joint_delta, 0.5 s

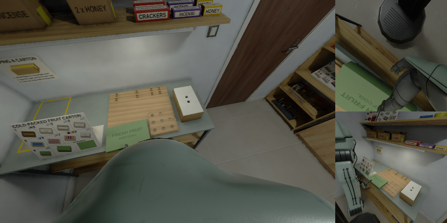R joints -70 -20 119 -30 -85 -115, 337 214 45, 94 6 -34, -34 -3 -94, 109, tips 20 -7 149, 31 120 150, 8 122 149, -13 49 80. Torso joints 682. Base. Head -12 57. Camera 98 -14 869, 53 -11 -84, -20 -98 0

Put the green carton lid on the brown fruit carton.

R526507489506517480461t500522500i500480500m500479500r500500499 B500500500 E499500
